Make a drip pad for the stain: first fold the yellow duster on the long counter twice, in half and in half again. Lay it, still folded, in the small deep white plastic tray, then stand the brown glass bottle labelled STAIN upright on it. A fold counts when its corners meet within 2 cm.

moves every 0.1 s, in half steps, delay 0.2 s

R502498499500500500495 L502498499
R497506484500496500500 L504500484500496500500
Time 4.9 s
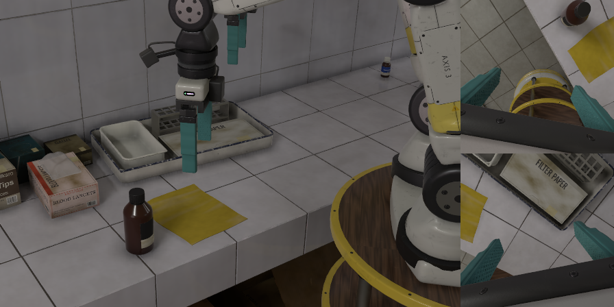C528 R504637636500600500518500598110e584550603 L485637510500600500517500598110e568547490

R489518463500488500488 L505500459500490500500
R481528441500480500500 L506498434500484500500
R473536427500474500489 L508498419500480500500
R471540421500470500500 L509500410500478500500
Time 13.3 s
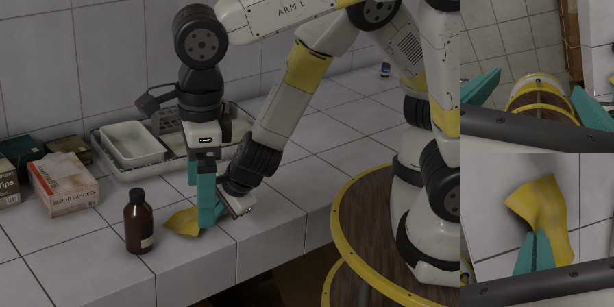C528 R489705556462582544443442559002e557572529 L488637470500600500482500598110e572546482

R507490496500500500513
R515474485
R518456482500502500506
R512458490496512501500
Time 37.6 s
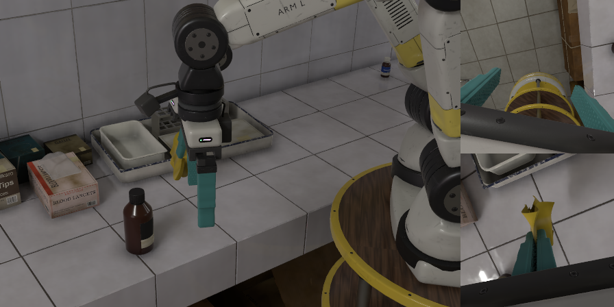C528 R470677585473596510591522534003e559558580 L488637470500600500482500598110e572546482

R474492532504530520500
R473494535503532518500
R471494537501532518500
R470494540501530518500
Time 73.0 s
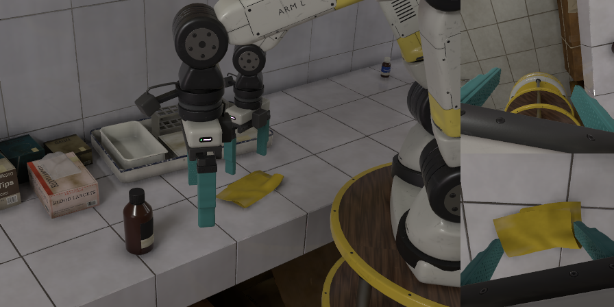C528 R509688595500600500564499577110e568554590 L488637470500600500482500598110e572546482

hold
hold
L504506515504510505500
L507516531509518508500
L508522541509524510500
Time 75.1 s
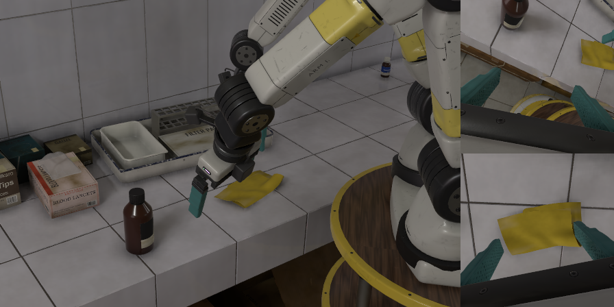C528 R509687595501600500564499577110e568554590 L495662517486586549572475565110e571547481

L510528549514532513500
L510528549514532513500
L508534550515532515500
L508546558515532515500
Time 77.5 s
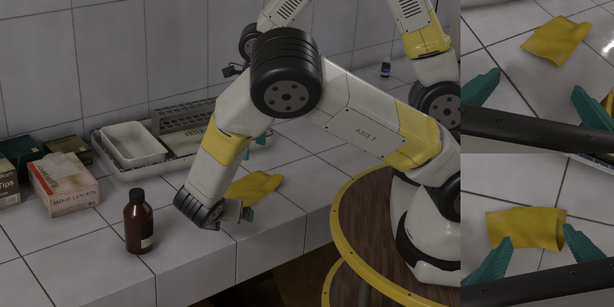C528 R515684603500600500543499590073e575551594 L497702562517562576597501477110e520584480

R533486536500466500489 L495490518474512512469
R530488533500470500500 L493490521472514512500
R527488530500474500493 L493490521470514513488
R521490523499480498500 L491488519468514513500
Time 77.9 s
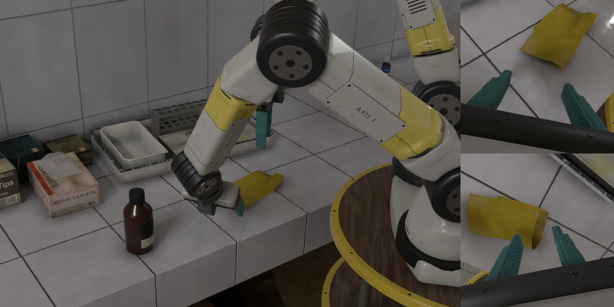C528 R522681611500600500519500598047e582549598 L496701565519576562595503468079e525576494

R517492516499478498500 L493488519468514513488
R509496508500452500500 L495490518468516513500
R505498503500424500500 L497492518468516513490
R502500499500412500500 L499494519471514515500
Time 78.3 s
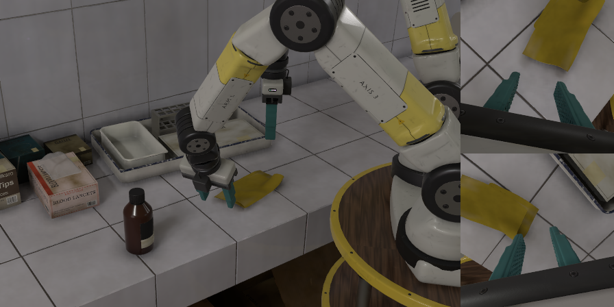C528 R525680615501600500494500600040e585549599 L494699570516590540590503457055e532570513

R502498499500410500500 L502496522471516517493
R501498498500410500500 L507500525471516517500
R501498498500410500500 L512504526473516514495
R502500499500410500500 L513504523477514513500
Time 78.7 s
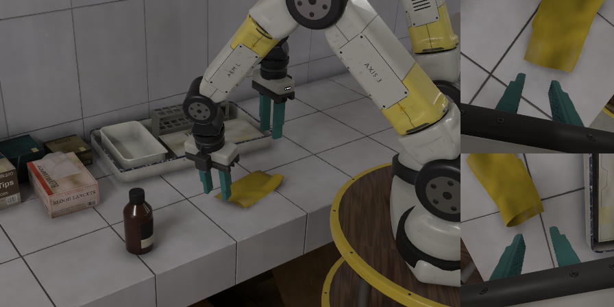C528 R525680615501600500432500574040e586549601 L494698575509598518584502446038e541568530

R502500499500410500500 L512502519481512512497
R501498498500410500500 L510504514484510511500e530510552
R501498498500418500500 L507504509490508507500e522508540
R501498498500450500500 L503500503495504504500
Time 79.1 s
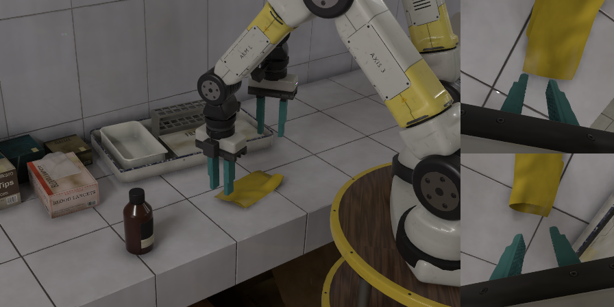C528 R525680615501600500401501513040e587550604 L496699580501600502578500438030e548569543

R501498498500482500500
hold
hold
hold
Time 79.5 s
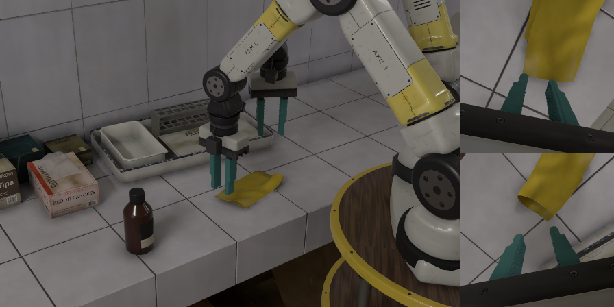C528 R525680615501600500400501491040e587550604 L497699580500600500577500436030e550569545

hold
L503500497
R503498495 L503500495
hold
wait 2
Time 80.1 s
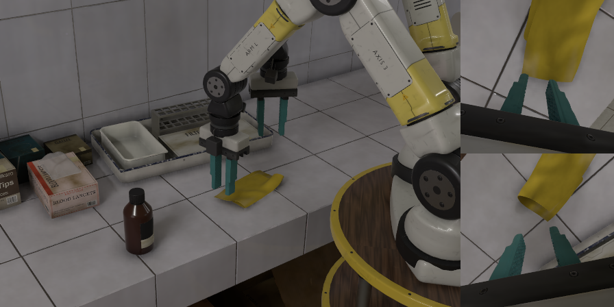C528 R526680615501600500400501491040e587550604 L497699580500600500577500436030e550569545

L501514498
L502530499
L500532500
L499526498
L501514498
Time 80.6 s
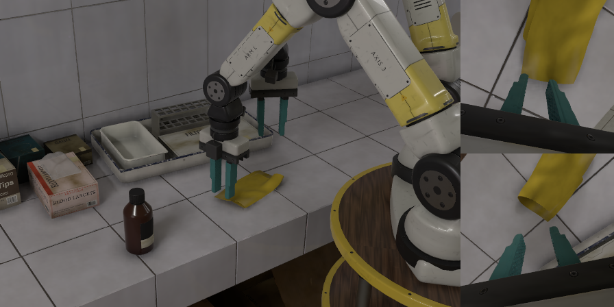C528 R526680615501600500400501491040e587550604 L497704580500600500577500436030e548572547

hold
hold
hold
hold
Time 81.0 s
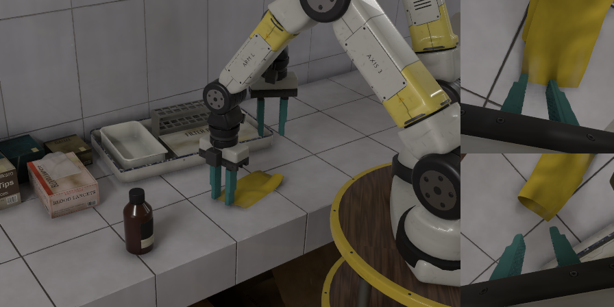C528 R526680615501600500400501491040e587550604 L497707580500600500577500436030e547573548

L499500498
L499502498
hold
L501500498500502500500
L501502498
L501502498500500500500
hold
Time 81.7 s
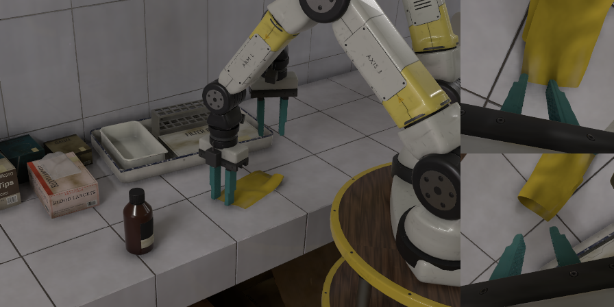C528 R526680615501600500400501491040e587550604 L496707580500600500577500436030e546573547

L501502498500500500492
L503502497
L503502497500500500490
L505502494
hold
L505502496
L507504496
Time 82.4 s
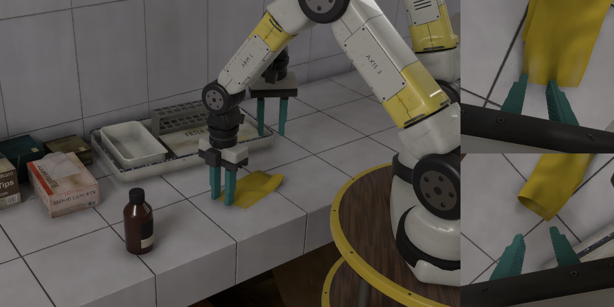C528 R526680615501600500400501491040e587550604 L497707580501600500577500436030e546573547

L505504494501500502490
L505502494500500500490
L503504497500500500494
L503504497500500500495
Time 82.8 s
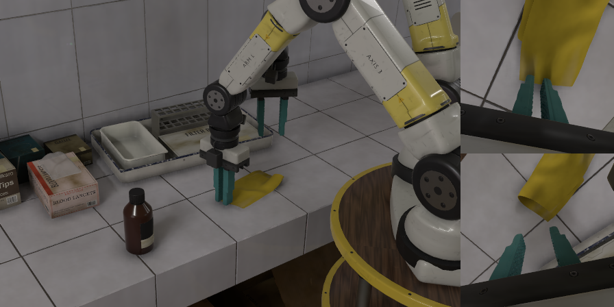C528 R526680615501600500400501491040e587550604 L497707579500600500577500436010e546573547

hold
hold
hold
L500488500501502502500
L501480504501506504507
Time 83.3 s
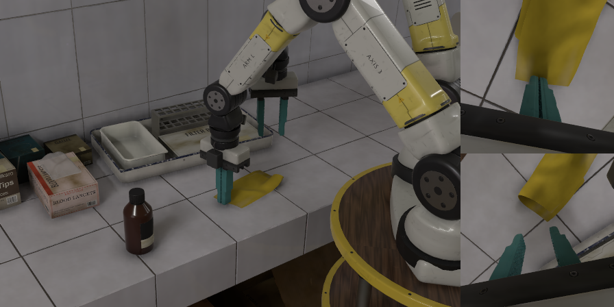C528 R526680615501600500400501491040e587550604 L498707579501600500577499436001e546573547

L501482504501514502500
L499490504498522501511
L495492506500528500500
L498492507500534500509
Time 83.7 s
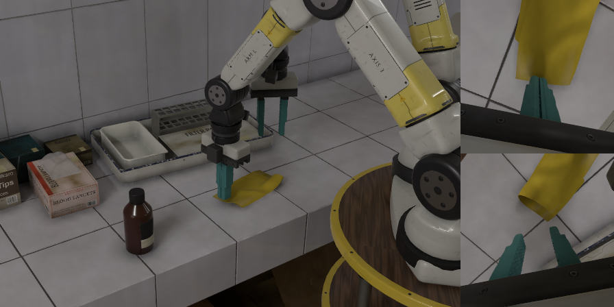C528 R526680615501600500400501491040e587550604 L497704580499600500570500428008e547571546

L498492507500536500500
L496494509500536500504
L498496507500536500500
L499498504500534500500
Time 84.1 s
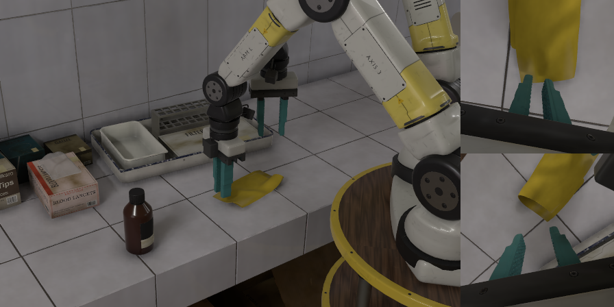C528 R526680615501600500400501491040e587550604 L496702582500600500548500412021e545572544

L498498507501534502500
L500498506501534502504e491506498
L499500502500532500500e491506498
L501500502500528500500
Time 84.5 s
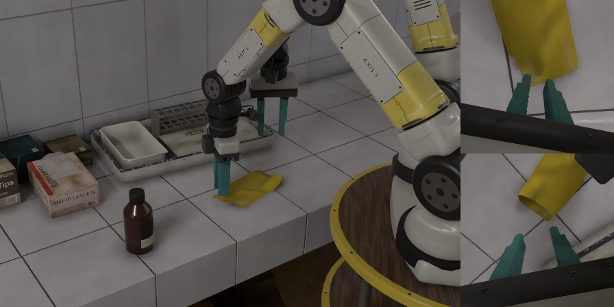C528 R526680615501600500400501491040e587550604 L496702584499600500524500403025e543572542

L501500502500520500500
L501500502500514500500
L502500499500508500500
hold
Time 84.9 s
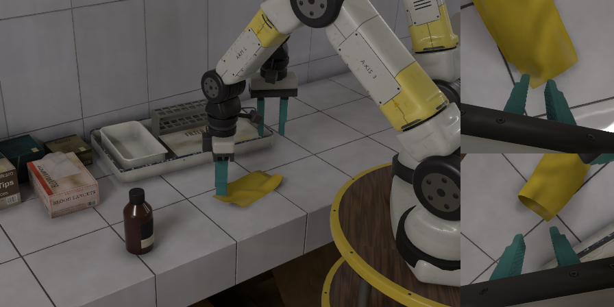C528 R526680615501600500400501491040e587550604 L495703585499600500507500400025e542573542

hold
L500508500502500499500
L500516500
L500518500
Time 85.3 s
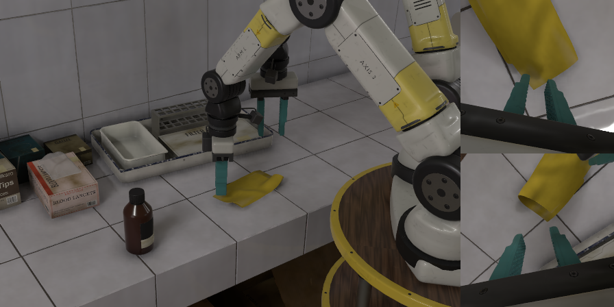C528 R526680615501600500400501491040e587550604 L495704585499600500506500400025e541573541

L501512502
L502506499
hold
hold
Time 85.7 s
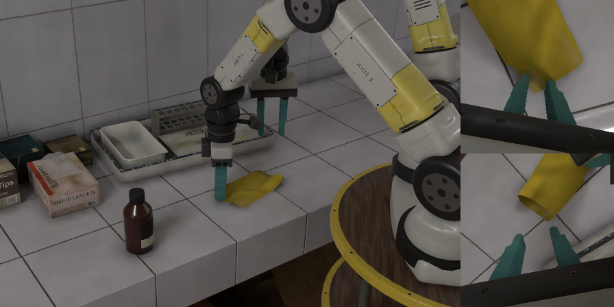C528 R526680615501600500400501491040e587550604 L495707586500600500506500400025e540575543

L502500499499500498500
L500502500
hold
L501504498
hold
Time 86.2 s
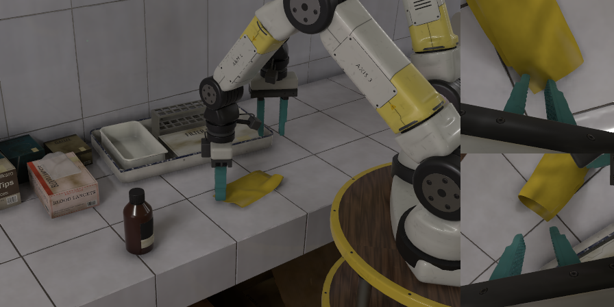C528 R526680615501600500400501491040e587550604 L495707586501600500506500400025e539576543

hold
hold
hold
L501504498500500500494
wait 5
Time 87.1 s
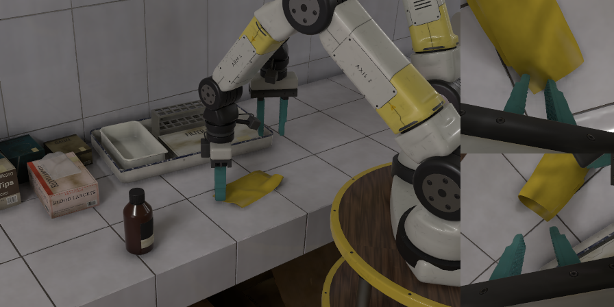C528 R526680615501600500400501491040e587550604 L495707586501600500506500400020e539576542

L501506498500500500495
hold
L501504496501500502496
hold
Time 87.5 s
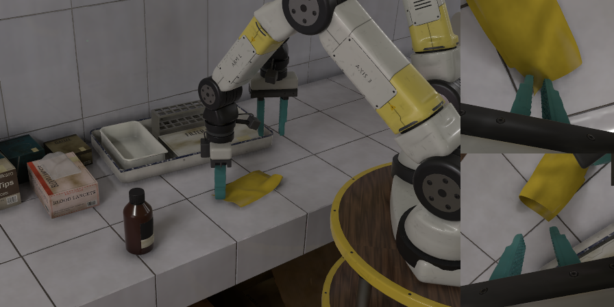C528 R526680615501600500400501491040e587550604 L495707586501600500506500400015e539576542

L503504497498500501494
L503504497498500501494
hold
hold
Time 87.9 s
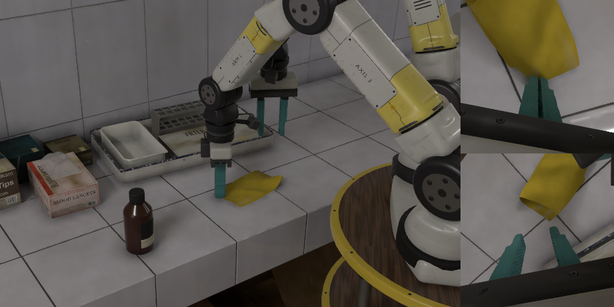C528 R526680615501600500400501491040e587550604 L495707586501600500506500400002e539576543

hold
hold
hold
hold
L501502498
hold
L503504497
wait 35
L501506498
hold
L503504497
hold
hold
hold
hold
hold
hold
hold
L509490493504496501500
L516476491510494499500
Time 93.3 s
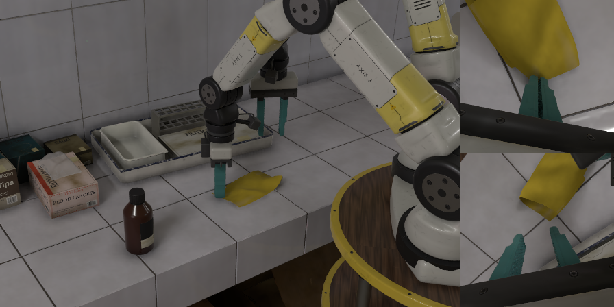C528 R526680615501600500400501491040e587550604 L495707586500600500506500400002e539576543

L522466490516492499500
L525462486520490498500
L530466487524488495500
L530474487527486492500
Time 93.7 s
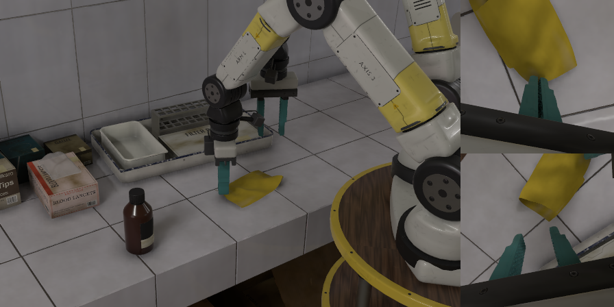C528 R526680615501600500400501491040e587550604 L498702584501600509511509401002e541569533

L532478487529484492500
L535482484529482494500
L535488486527482492500
R499500496501500502507 L533496486526484488500
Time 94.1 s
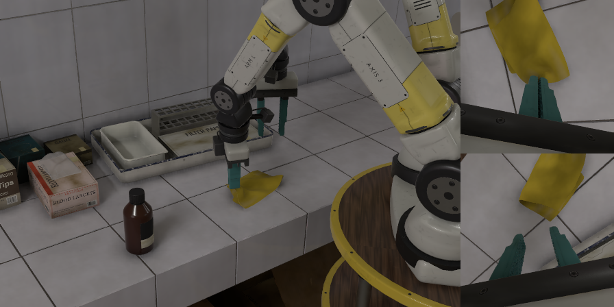C528 R526680615501600500400501491040e587550604 L505696582503596529523527407002e540563516

R483512486 L532502487527484486500
R466524475500500500517 L533506484527482486500
R453532466 L533508484526484488500
R447536459501500502526 L532506487526484488500
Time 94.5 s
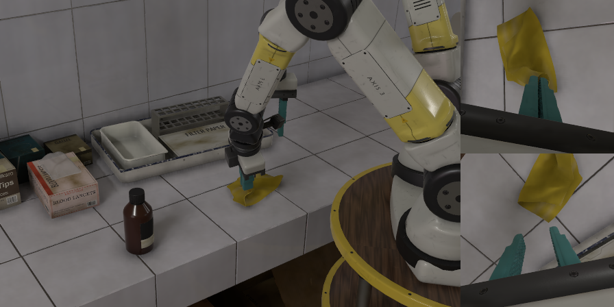C528 R523682613500600500400500491040e583551605 L512696579505588547537542417002e533567496

R447536461 L528504490522486490500
R453532466501500502504 L523502491516490491500
R463526473 L513500496509496495500
R471520479 L506500498504498499500
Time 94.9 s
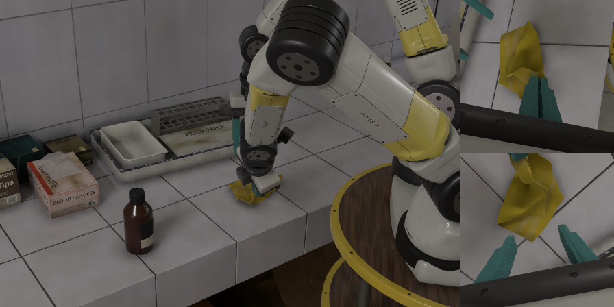C528 R511690605500600500400500491070e570557605 L518697576505579562550551430002e526578477

R485510490 L502500499502500499500
hold
L502498499
hold
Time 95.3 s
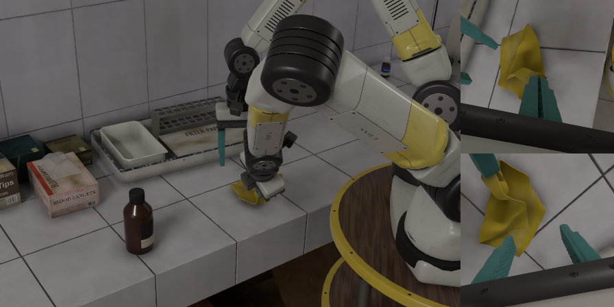C528 R506693601500600500400500491070e565560605 L519697576506576564551553432002e525580474

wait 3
R502500501 L502498501
hold
hold
R502498499
hold
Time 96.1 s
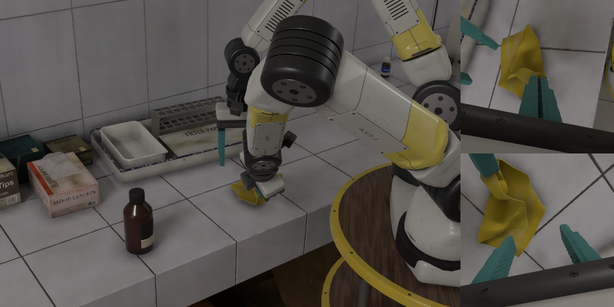C528 R506694602500600500400500491070e565560605 L519697576506576564551553432002e525580474

R507496502500504500503 L497498503496502501500
R517492510498512501500 L488496508489506505500
R526490518498520501507 L481494512482512509500
R531488520500526500500 L471490517474516512500
R535486521500528500504 L466488520470516513500
R538484522500530500500 L464488521471518515500e544462616
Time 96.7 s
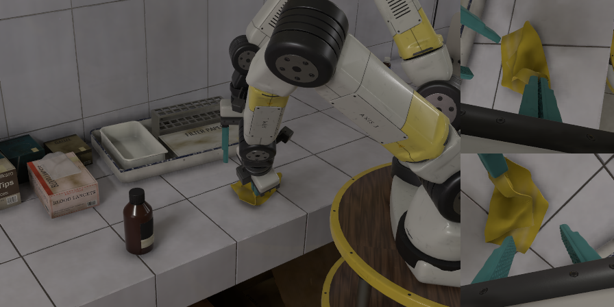C528 R510692604500600500400500502077e569557605 L516697578506583556544548424002e531570492

R538484524500532500504 L464494519471518515500
R538484522500532500500 L463502515468518511500
R535486521499530498503 L465510514467518509500
R530488518499526498500 L467516514467518509500
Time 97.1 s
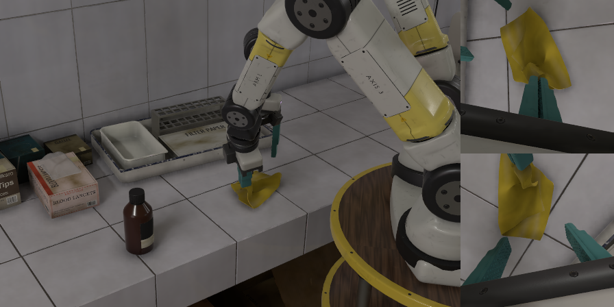C528 R517689609499600500403499525085e577553604 L507695582504593536529533410002e539564515

R527490515500520500500 L468522513469518509500
R522490512500516500500 L470528513471518508500
R515492508501536498512 L476532511474516505500
R509496502501572498500 L483532507480512504500
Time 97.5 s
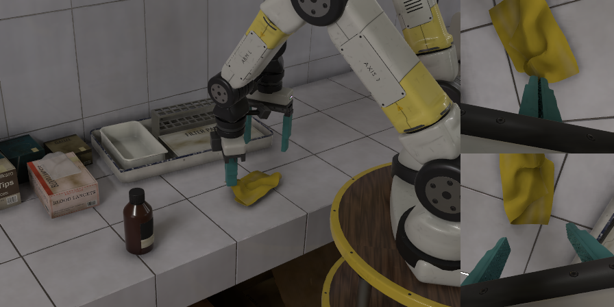C528 R524686614499600499410500544088e582551604 L499700586501599510512510401002e540570534

R503498497500596500500 L490524503488506503500
R501498498500604500500 L498510499494502502500
R501498498500606500500
R501498498500606500500 L501500498
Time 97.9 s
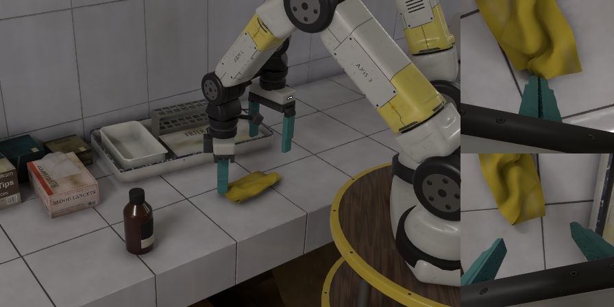C528 R525686614500600500447500585100e581551601 L496705588500600500506500400002e540575542

R501498498500604500500
R501498498500604500500
R501498498500580500500
R501500498500538500500
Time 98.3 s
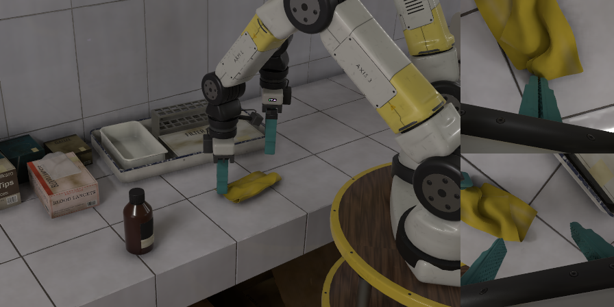C528 R525686614500600500535500594100e580550597 L496705588500600500506500400002e540575542

L502498499
hold
hold
R502498499500500500500
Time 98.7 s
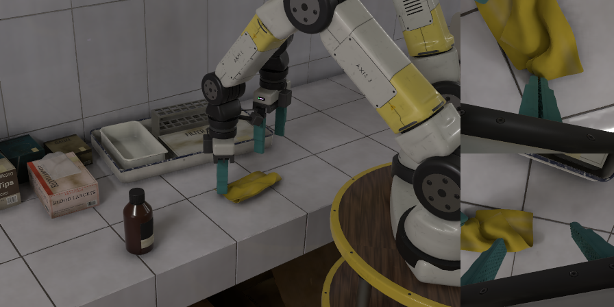C528 R525686614500600500550501587100e579550596 L496705588500600500507500400002e540575542

hold
R501498498 L501500496
hold
hold
hold
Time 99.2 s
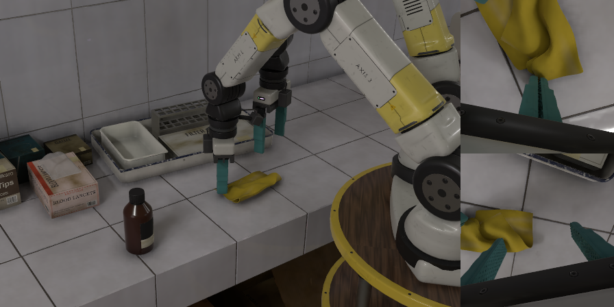C528 R525686615500600499550501587100e579550596 L496705587500600500507500400002e540575542

L501502498501502502500
L501506498
L501506498
hold
hold
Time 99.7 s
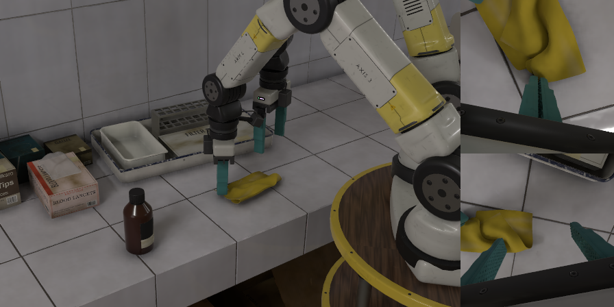C528 R525686614500600499550501587100e579550596 L496706587500600500506500400002e539576542

hold
hold
L501500498502500499500
L502502499
L502504499
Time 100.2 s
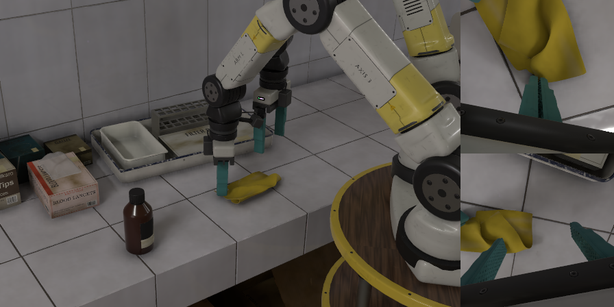C528 R525686615500600499550501587100e579550596 L496706587500600500506500400002e539576542

L504504499500500500512
L501502498
L501502498500500500518
L499504498
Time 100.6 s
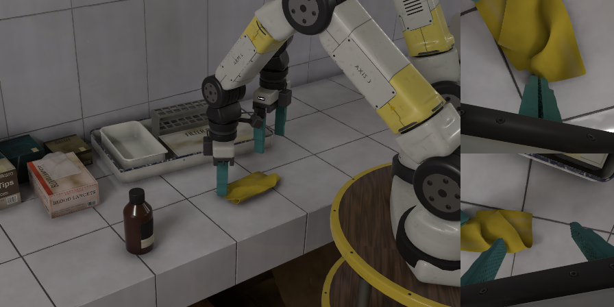C528 R525686614500600499550501587100e579550596 L496707587500600501506501400015e539576542

L500502500500500500507
L499502498
hold
L499502498
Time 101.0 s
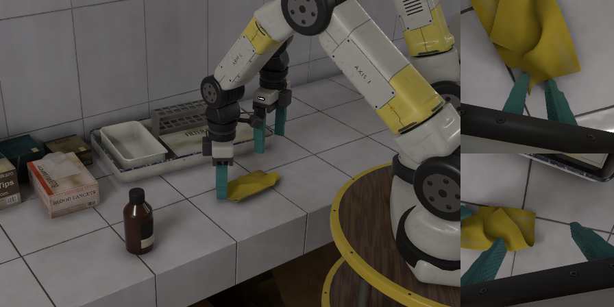C528 R525686614500600499550501587100e579550596 L496707587500600501506501400027e538576541

hold
hold
L501486498
L501470496498500501503
L502464491500496500500
